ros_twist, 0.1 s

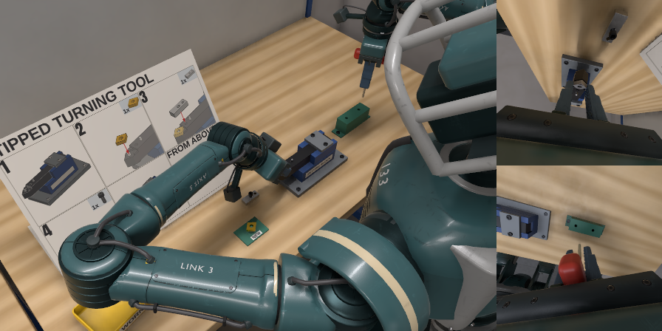R 373 -271 159, 0 0 -100, 47 -88 0, 17. L 364 10 81, -1 -64 -77, 100 -1 0, 22. Base. Camera -57 495 785, 49 -46 -74, -68 -73 1

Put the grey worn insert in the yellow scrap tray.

right_twist: {linear: {x: 0.000, y: 0.000, z: 0.000}, angular: {x: 0.00, y: 0.00, z: 0.00}}
right_gripper: {position: 0.000}
left_twist: {linear: {x: 0.000, y: 0.000, z: 0.037}, angular: {x: 0.00, y: 0.00, z: 0.00}}
left_gripper: {position: 0.000}
cmd_vel: {linear: {x: 0.000, y: 0.000}, angular: {z: 0.00}}
